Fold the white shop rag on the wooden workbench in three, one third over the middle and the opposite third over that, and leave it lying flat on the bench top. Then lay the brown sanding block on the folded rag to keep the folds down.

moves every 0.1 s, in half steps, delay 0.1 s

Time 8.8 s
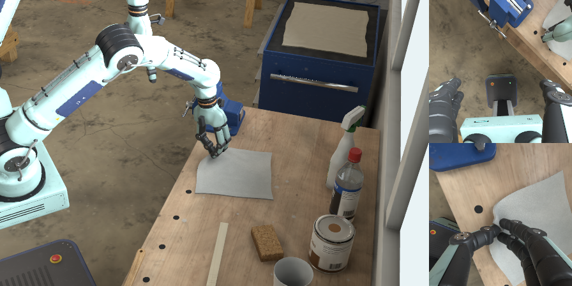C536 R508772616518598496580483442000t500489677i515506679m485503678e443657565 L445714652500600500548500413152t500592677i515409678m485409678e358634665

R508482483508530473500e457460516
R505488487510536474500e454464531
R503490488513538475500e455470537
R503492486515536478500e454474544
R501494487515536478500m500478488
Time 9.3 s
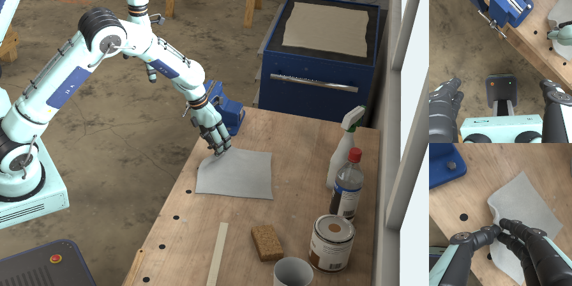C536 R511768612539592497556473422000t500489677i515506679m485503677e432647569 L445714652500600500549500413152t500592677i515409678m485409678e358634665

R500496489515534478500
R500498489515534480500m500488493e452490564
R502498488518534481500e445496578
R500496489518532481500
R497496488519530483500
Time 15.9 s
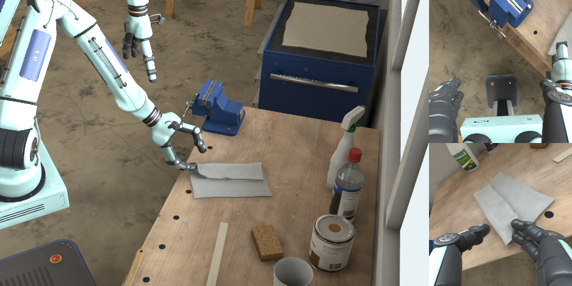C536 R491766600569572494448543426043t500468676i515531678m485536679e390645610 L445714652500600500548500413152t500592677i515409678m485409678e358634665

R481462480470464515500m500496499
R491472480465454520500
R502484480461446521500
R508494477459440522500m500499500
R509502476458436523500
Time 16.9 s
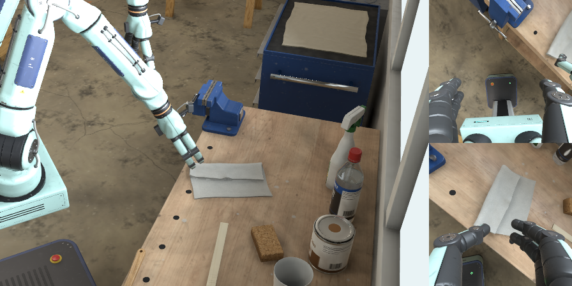C536 R489760589545589498538479410041t500468676i515531678m485531678e400631578 L445714652500600500548500413152t500592677i515409678m485409678e358634665

R512504477475432517500
R511504480479434516500
R510504483483436516500
R510504483485438515500
R509504481487440514500
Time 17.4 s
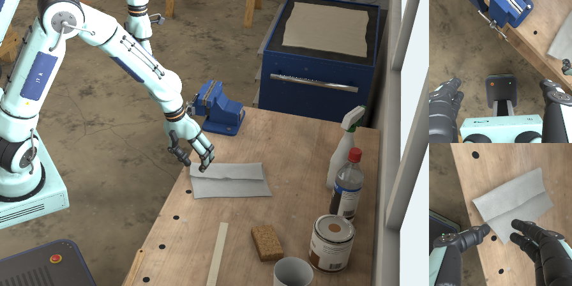C536 R492761584531595501585473455041t500468676i515531678m485531678e413632558 L445714652500600500548500413152t500592677i515409678m485409678e358634665

R510504483488438514500
R510504483488438514500
R510504483490438513500
R510506483493438514500
R508506483495444513500
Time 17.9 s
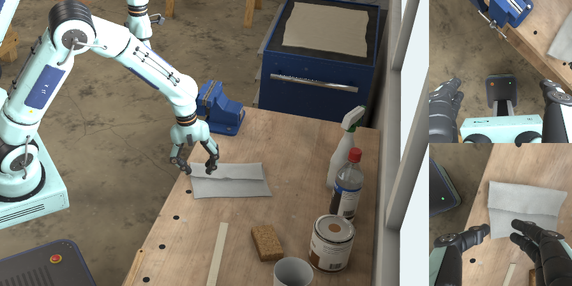C536 R494762579518598503598482510041t500468676i515531678m485531678e421636548 L445714652500600500548500413152t500592677i515409678m485409678e358634665

R505504487497456508500
R504502494498472505500
hold
R500500500
hold
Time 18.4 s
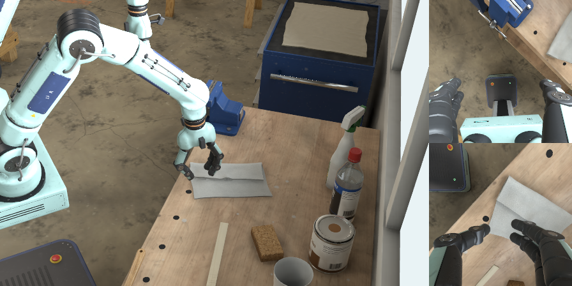C536 R496763576509599505590490543041t500468676i515531678m485531678e425639545 L445714652500600500548500413152t500592677i515409678m485409678e358634665

hold
R499502498500498500500
R500514496500494500500
R500526491500490500500
R501540487500484500500
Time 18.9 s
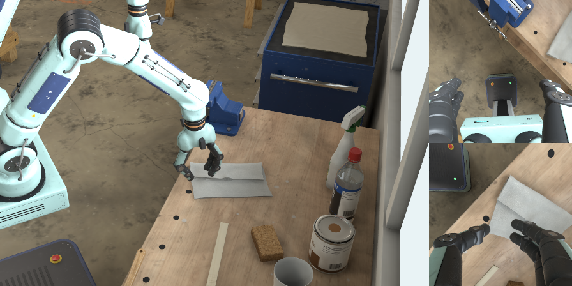C536 R496765576509599505589490545041t500468676i515531678m485531678e426640544 L445714652500600500548500413152t500592677i515409678m485409678e358634665

R501548487502482499500
R499548487502484499500
R500540489499488498500
R500528496
R500518500500498500500
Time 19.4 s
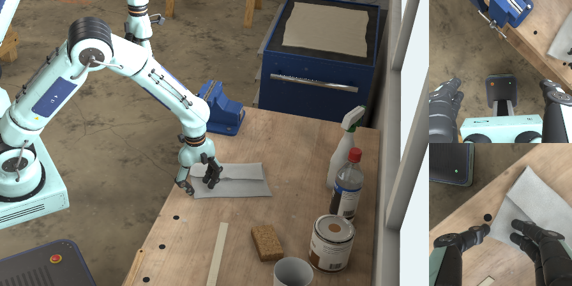C536 R496775573509599506582489556041t500468676i515531678m485531678e431644544 L445714652500600500548500413152t500592677i515409678m485409678e358634665

hold
R500508500
R500504500t500500501i500498500m500498500
Rt500503500i500496499m500495499
Rt500507499i500494499m500493499
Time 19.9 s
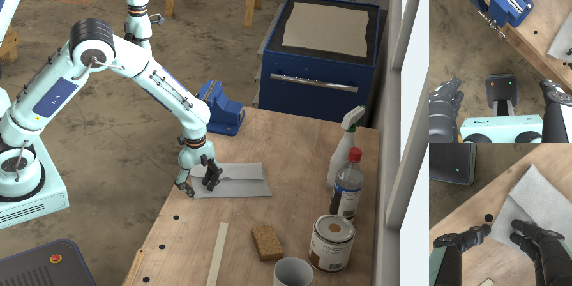C536 R495776572508600506582490556039t500469675i515531678m485531678e432644544 L445714652500600500548500413152t500592677i515409678m485409678e358634665

Rt500505499m500495499
Rt500503500i500498500
R501502502i500499500
Rt500499501
Rm500501500
R501502502t500498501i500501501m500501501
Rt500506499i500495499m500495499
R503502503t500516495i500487496m500487496
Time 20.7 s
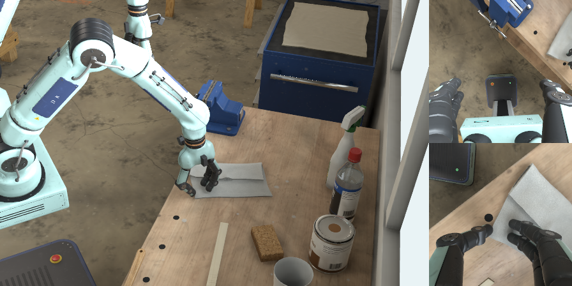C536 R496776572508599506582490556030t500473675i515526677m485525677e432644544 L445714652500600500548500413152t500592677i515409678m485409678e358634665

R506502504t500527489i500479492m500479492
R507500506t500524490i500481493m500480493
R504500505t500516494i500486496m500486496
R504502505t500512496i500491498m500486496
R506504504t500512495i500492499m500484495
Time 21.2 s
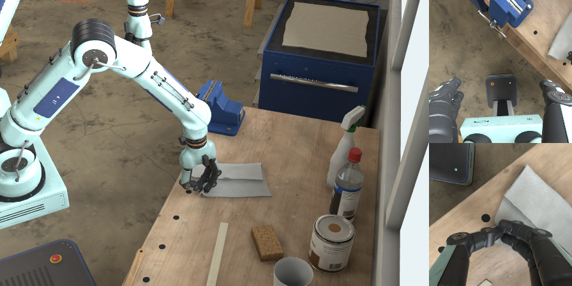C536 R497776573509599506582489556000t500495669i515504671m485512674e432645544 L445714652500600500549500413152t500592677i515409678m485409678e358634665

R506504504t500513494i500492498m500483494
R506504504t500514493i500491497m500482493
R504504505t500516492i500491496m500482492
R504504505i500491496m500482492
R504504505m500481492
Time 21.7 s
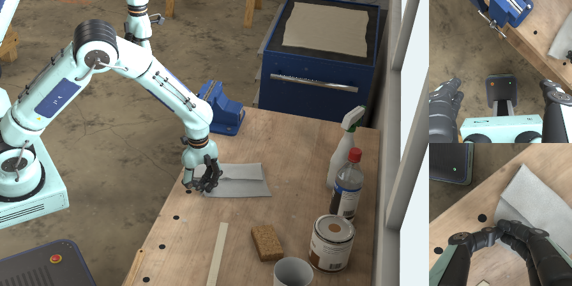C536 R498777574509599506582489556000t500495671i515503672m485510675e433646545 L445714652500600500548500413152t500592677i515409678m485409678e358634665

R506504504t500516492i500490496
hold
R505504502t500517491m500481491
R506504504t500518491i500489495m500480491
hold
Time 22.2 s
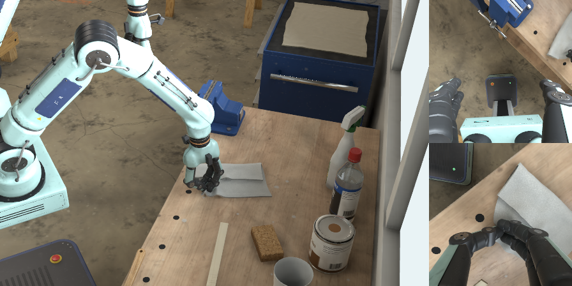C536 R499777575509599506582489556000t500495671i515502673m485510676e434646546 L445714652500600500548500413152t500592677i515409678m485409678e358634665

hold
Rt500518490i500488494m500479491
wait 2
R503496503498500496500t500519490m500479490
R505490507498500494500
R508480509497500488500t500519489i500487494
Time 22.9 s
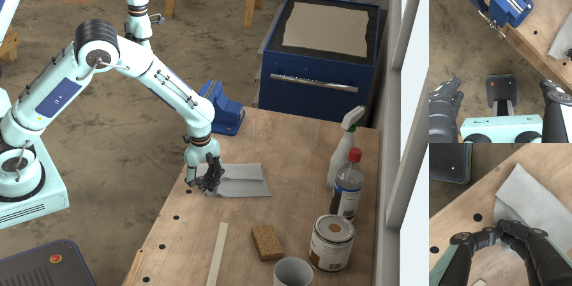C536 R500776576511599505582488556000t500495672i515503674m485510677e434646546 L445714652500600500549500413152t500592677i515409678m485409678e358634665

R511472510496502486500t500519489m500478490
R511472510494502487500t500519489m500478489
R508482508496500491500i500486493
R504490505m500478489
R502496499499500498500
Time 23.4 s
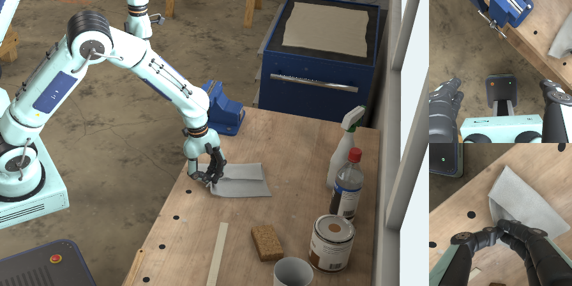C536 R503770578520598502581482556000t500496672i515502674m485509677e429642549 L445714652500600500548500413152t500592677i515409678m485409678e358634665

hold
hold
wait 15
R495500498
R491502493499500503500
R486504488499500507500
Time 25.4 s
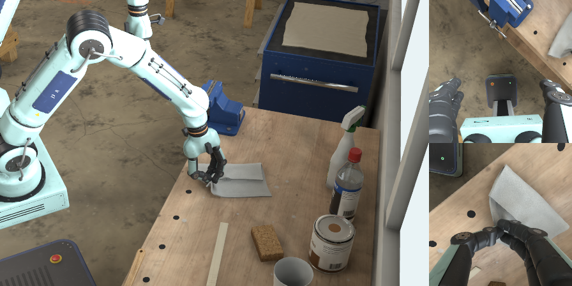C536 R503770578520598502581482556000t500496672i515502674m485509677e429642550 L445714652500600500548500413152t500592677i515409678m485409678e358634665

R483506486500500509500
R482506484500500509500
R479504483498500510500
R483504486500500509500
R487504490499500507500m500478489
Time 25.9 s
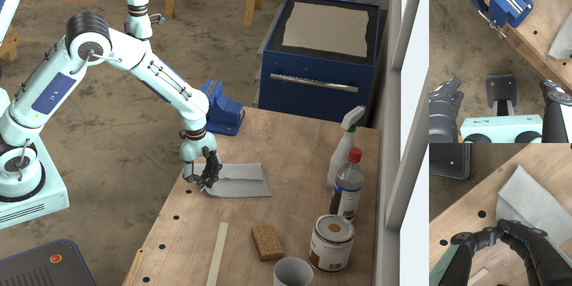C536 R498771574514599501582488557000t500496672i515502674m485509677e429642547 L445714652500600500548500413152t500592677i515409678m485409678e358634665

hold
hold
hold
hold
hold
Rt500519489
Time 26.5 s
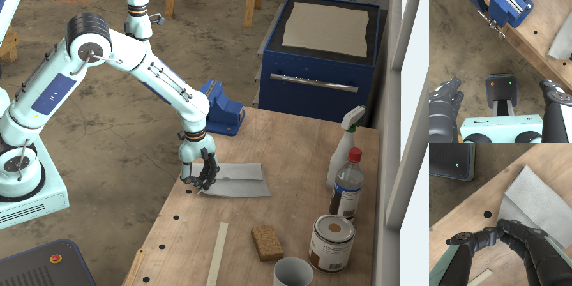C536 R496772573510599500582491557000t500496672i515503674m485509678e429642547 L445714652500600500548500413152t500592677i515409678m485409678e358634665

Rm500478489
hold
Rt500512493i500493496m500485492
Rt500492501i500510502m500503498
Rt500476504i500520503m500519500
Rt500474504i500521503m500522500
Rt500478504i500520503m500519502
Rt500490501i500512501m500509501
hold
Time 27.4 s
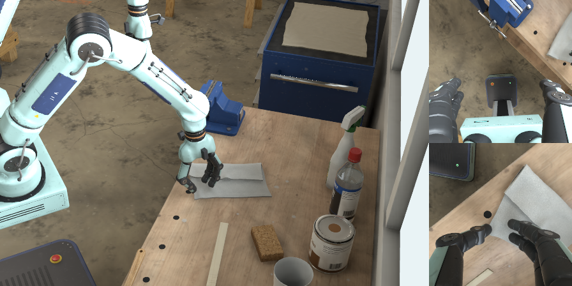C536 R496772573510599500582491557036t500469677i515526678m485530678e429642547 L445714652500600500548500413152t500592677i515409678m485409678e358634665

hold
Rt500501500
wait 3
R500494500502500499500
R497488499503500501500
R496480500505500502500
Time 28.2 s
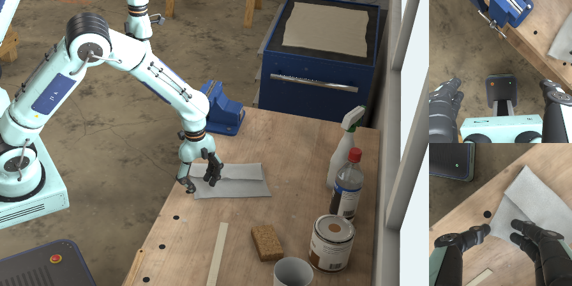C536 R497771573511599501582491557040t500468677i515530678m485531678e429642546 L445714652500600500548500413152t500592677i515409678m485409678e358634665

R496474500507500501500
R497474499505500502500
R497480499505500502500
R500488500
hold
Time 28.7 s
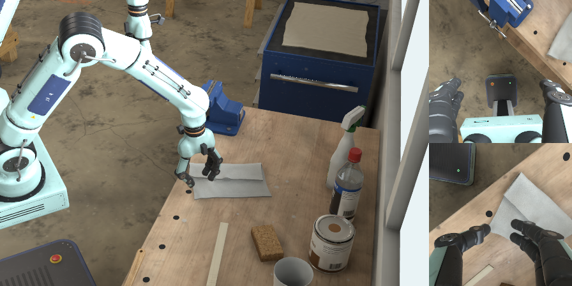C536 R496766573509599506582489556040t500468677i515530678m485531678e426640542 L445714652500600500548500413152t500592677i515409678m485409678e358634665

hold
hold
R499504498
R498514496
R497524493499500503500
R497534493
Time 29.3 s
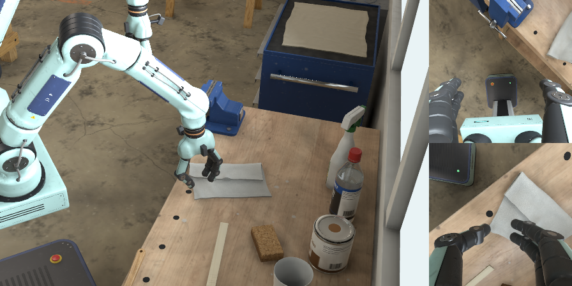C536 R495767572509599506582489556040t500468677i515530678m485531678e426640542 L445714652500600500548500413152t500592677i515409678m485409678e358634665

R499540494
R498540496
R499532498
R498522501
R500516500
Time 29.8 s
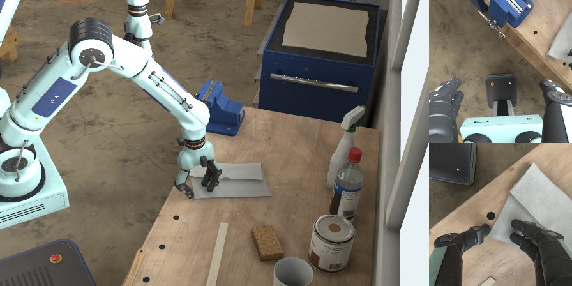C536 R495776571508600505582491556039t500469676i515530678m485531678e431644543 L445714652500600500548500413152t500592677i515409678m485409678e358634665

R500510500t500498501
R500506500
R500504500
Rt500497502
hold
R500504500t500496502
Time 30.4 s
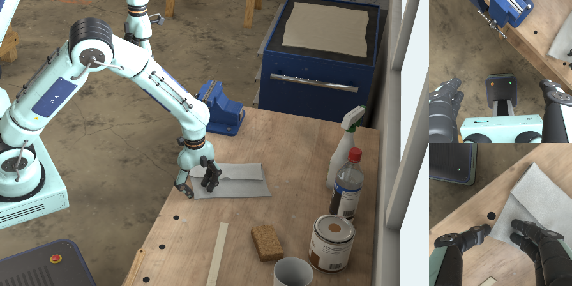C536 R495776571507600505582491556039t500469676i515530678m485531678e431644544 L445714652500600500549500413152t500592677i515409678m485409678e358634665

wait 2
Rt500502500i500498500m500497500
R501506502t500505500i500495500m500495500
R503504503t500505500m500495500
R507504506t500505500i500495500m500495500
R507502506t500505500i500495500m500495500
R506502504t500505500i500495500m500495500
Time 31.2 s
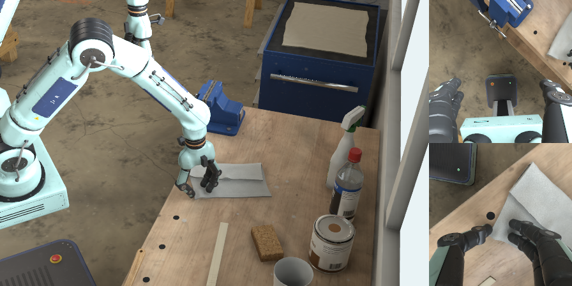C536 R495776571507600505582491556031t500473677i515525678m485526678e432644544 L445714652500600500548500413152t500592677i515409678m485409678e358634665

R506502504t500505500i500495500m500495500
R506502504t500505500i500495500m500495500
R507502506t500505500i500495500m500495500
R507502506t500505500i500495500m500495500
R506502504t500505500i500495500m500495500
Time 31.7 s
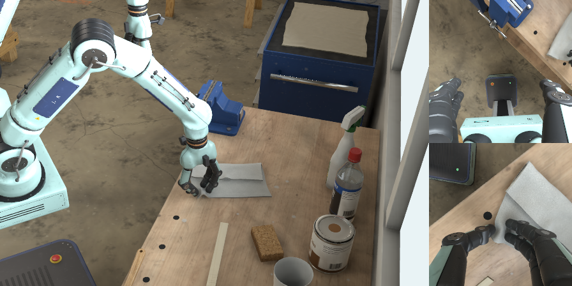C536 R497776572508600505582491556016t500480677i515518678m485519678e432645544 L445714652500600500549500413152t500592677i515409678m485409678e358634665

R506502504t500505500i500495500m500495500
R504502505t500505500i500495500m500495500
R504502505t500505500i500495500m500495500
R504502505t500505500i500495500m500495500
R506504504t500505500i500495500m500495500
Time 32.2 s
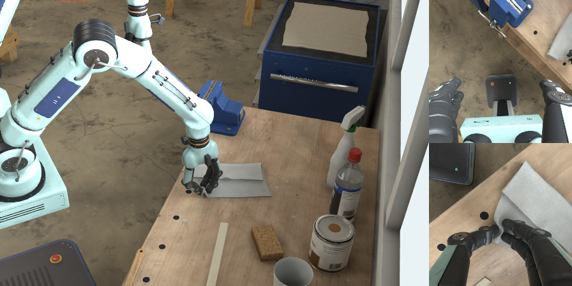C536 R498776573508600505582490556003t500487677i515512678m485512678e433645545 L445714652500600500548500413152t500592677i515409678m485409678e358634665

R506504504t500506500i500494500m500494500
R504504505t500501499i500493499m500493499
Rt500506498i500495498m500495498
R501504502t500519492i500486494m500486494
Rt500530485i500479489m500479489
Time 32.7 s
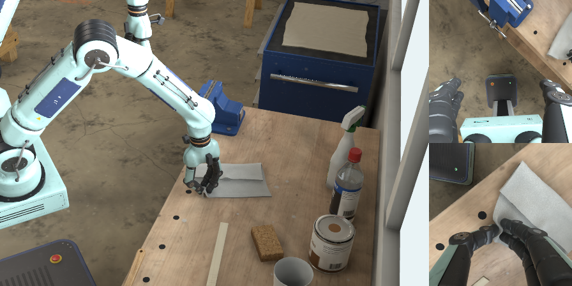C536 R499776573508600505582490556000t500488678i515508679m485508679e433646545 L445714652500600500548500413152t500592677i515409678m485409678e358634665

Rt500534480i500474486m500474486
Rt500533481
Ri500475487m500475487
hold
R501502502
R504498505500500496500
R508490508499500492500
R512482512498500486500
R515474515497498482500
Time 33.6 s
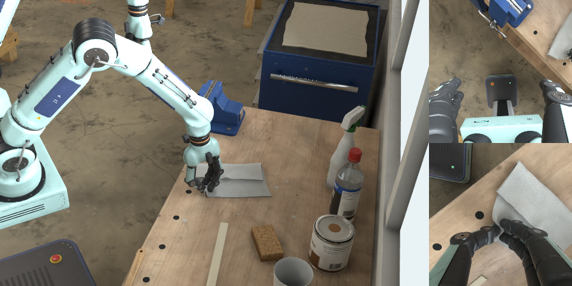C536 R500774574512599505582487556000t500488677i515508679m485508679e433645546 L445714652500600500549500413152t500592677i515409678m485409678e358634665

R516472517494492476500
R516474517493482473500
R512480519490470472500
R508486518485460470500
R505490515484458472500
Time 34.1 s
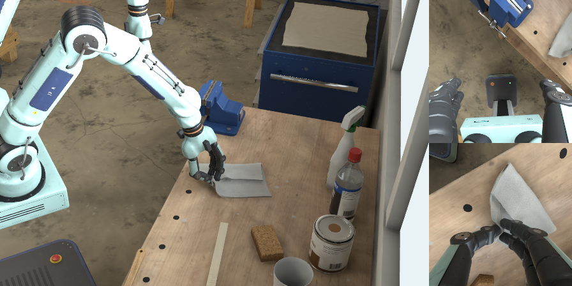C536 R505768579533594503567474570000t500489677i515508679m485508679e426640550 L445714652500600500548500413152t500592677i515409678m485409678e358634665

R502494514486464478500
R502496510486468482500
R502498510486470482500
R500496511486472482500
R498496510485474485500
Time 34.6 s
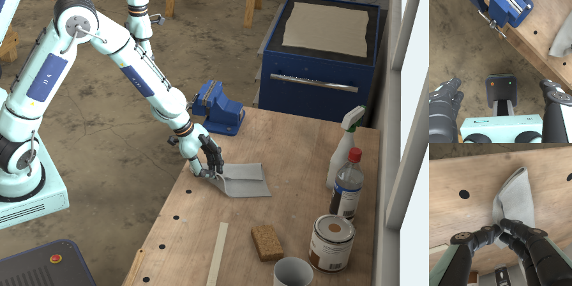C536 R506767582549587505537475590000t500489677i515508679m485507679e419637563 L445714652500600500548500413152t500592677i515409678m485409678e358634665

R500496509485476485500
R500496509482474484500e461526621
R498496516476466480500e457536623
R497494519471460478500e456546619
R496496517466456478500e453558623
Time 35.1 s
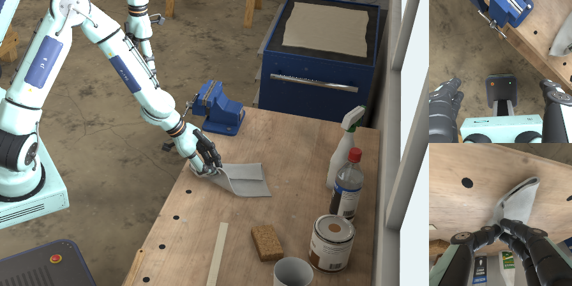C536 R505766585560580505508487599000t500490677i515508679m485507679e409641592 L445714652500600500548500413152t500592677i515409678m485409678e358634665

R495498518462454477500e452568621
R491500519457454481500e454570609
R487500521457454486500e453568592
R477504518457456490500e453562577
R468508516457458492500e450558565
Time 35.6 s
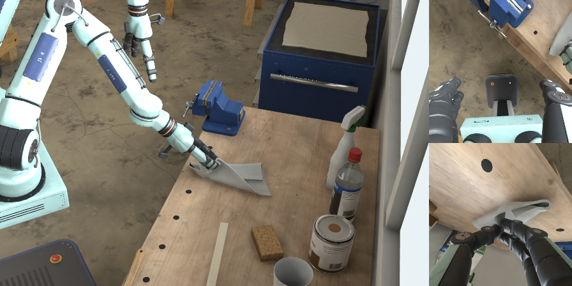C536 R503765590570571506467524591000t500490677i515508679m485507678e398656619 L445714652500600500549500413152t500592677i515409678m485409678e358634665

R457510512463464496500e449550555
R448512505472472497500
R452512499482482499500
R462514492491492500500
R478512490
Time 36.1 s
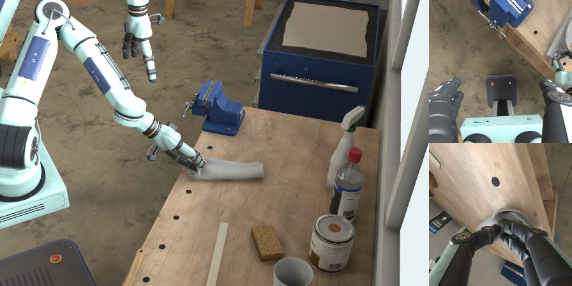C536 R492768592571571506447547571000t500490677i515508679m485506678e385668632 L445714652500600500548500413152t500592677i515409678m485409678e358634665

R490510491
R498506494
hold
hold
hold
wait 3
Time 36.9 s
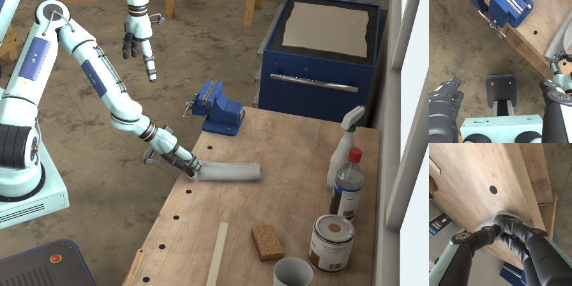C536 R490769590571571506447547571000t500490677i515508679m485507678e384670634 L445714652500600500548500413152t500592677i515409678m485409678e358634665

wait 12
R501498502500498500500t500524486i500481490m500482490
R501496502498498501500t500498497i500506498m500508499
R499494503t500467501i500534501m500535501
R500494504t500459501i500542500m500543501
R500494504t500463501i500536500m500536500
R500494504t500479498i500522498m500522498
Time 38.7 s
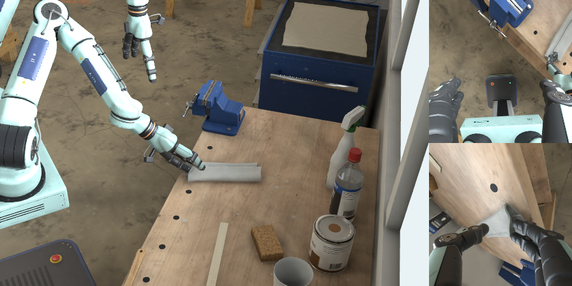C536 R490768591570571506446547570060t500458678i515540679m485540680e384669633 L445714652500600500548500413152t500592677i515409678m485409678e358634665

R500494504t500491499i500512499m500510499
R500494504i500509499
R495496504i500507499m500501500
R492494506i500505500
R484490509
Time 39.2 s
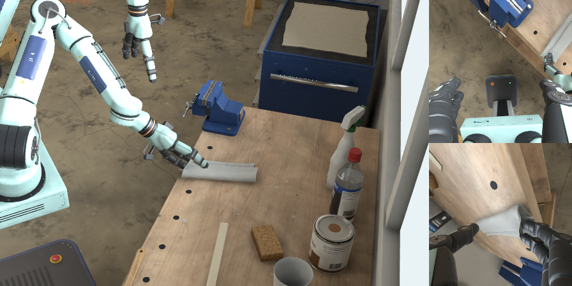C536 R489767592570571506446547570089t500444677i515556677m485554678e382668632 L445714652500600500548500413152t500592677i515409678m485409678e358634665

R479486511503502501500
R475478513508508503500i500499500
R476468515513514505500i500497500e465440459
R480466509517520510500i500496500e474430446
R487466501520524511500e491422430
